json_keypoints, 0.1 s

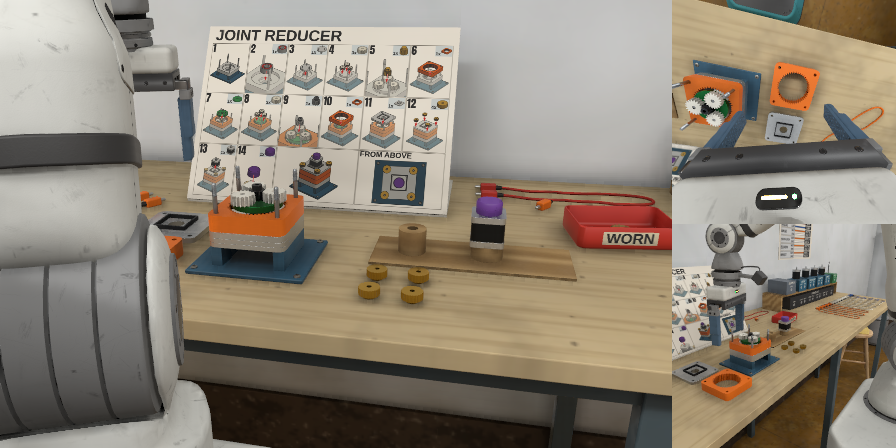R 458 182 147, 0 -1 -100, -28 96 0, 110. Base. Camera -222 -220 334, 91 21 -35, 22 -97 -1
{"arm": {"points": [457.8, 182.2, 266.7, 475.7, 119.2, 147.0, 439.4, 244.0, 146.4]}, "base": [0.0, 0.0, 0.000]}

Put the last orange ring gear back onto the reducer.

{"arm": {"points": [453.2, 198.4, 254.5, 460.2, 134.3, 134.2, 444.9, 263.4, 134.8]}}
